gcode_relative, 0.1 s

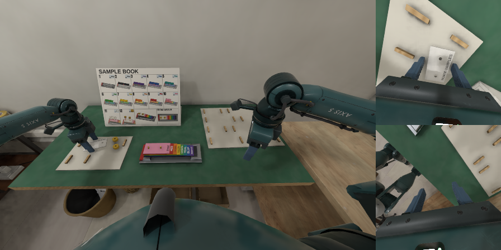R 327 -253 1027, 0 0 -100, 80 -60 0, 66. L 548 373 898, 0 0 -100, 99 16 0, 66. Base. Camera 111 -13 1368, 72 -11 -68, -16 -99 0

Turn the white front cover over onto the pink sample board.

T2 G91 G1 X-0.4 Y0.1 Z0.9 A0.0 B0.0 C0.0 S25.8
